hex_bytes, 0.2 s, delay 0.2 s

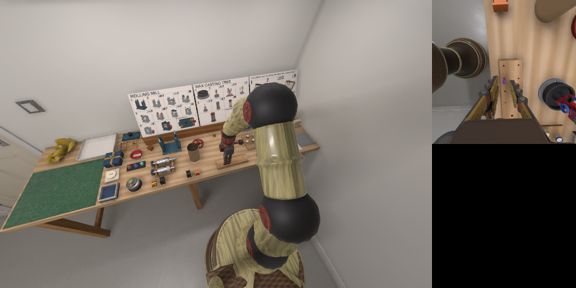R 67 811 504, 0 100 0, -27 0 96, 26. Camera 890, 0 79 62, 100 0 0

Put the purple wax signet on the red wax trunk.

7FD8038D1800800800CCA
